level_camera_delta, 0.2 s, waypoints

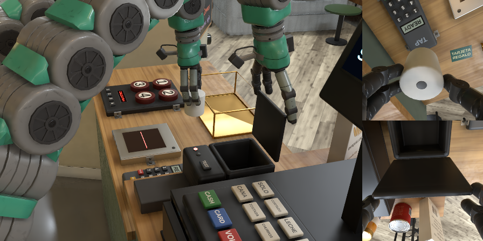R 202 405 795, 23 97 7, -28 0 96, 109, tips 0 -64 147, 12 66 147, -12 58 149. L 44 495 1000, 15 99 -2, 23 -2 97, 45, tips 0 31 145, 12 -31 146, -12 -30 146. Camera 771, 1 50 87, 100 -2 0

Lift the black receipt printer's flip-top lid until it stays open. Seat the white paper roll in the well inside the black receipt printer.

R512501505499500499483t500510501i500488502m500498500 L505476467498513501485t500490497i500509498m500509498
